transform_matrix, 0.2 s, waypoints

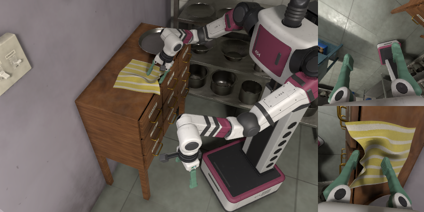R 466 -330 930, 43 -12 -90, 59 -71 38, 58. L 562 212 935, 0 0 -100, 0 -100 0, 100. Camera 813 620 1818, -24 -63 -74, -92 38 -3
right matrix: 0.687 0.588 0.428 0.466 0.689 -0.714 -0.125 -0.330 0.232 0.380 -0.895 0.930; gripper: 0.058
left matrix: 1.000 0.000 0.000 0.562 0.000 -1.000 0.000 0.212 0.000 0.000 -1.000 0.935; gripper: 0.100

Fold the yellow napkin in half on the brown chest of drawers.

right matrix: 0.678 0.623 0.390 0.463 0.698 -0.711 -0.079 -0.331 0.228 0.326 -0.917 0.938; gripper: 0.078
left matrix: 1.000 0.000 0.000 0.562 0.000 -1.000 0.000 0.212 0.000 0.000 -1.000 0.936
